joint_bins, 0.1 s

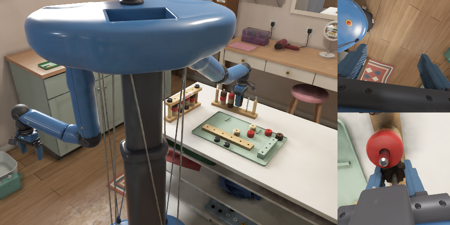R joints 53 47 37 0 -83 -93, 442 -695 867, 0 0 -100, 64 -77 0, 38. L joints 62 -9 118 0 -109 -102, 219 471 864, 0 0 -100, 64 77 0, 94. Torso joints 721. Base. Camera -1007 152 1768, 82 -23 -52, -26 -97 2

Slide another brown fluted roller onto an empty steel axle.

128 128 128 128 128 128 146 128 128 128 128 128 128 255 128 128 128 128
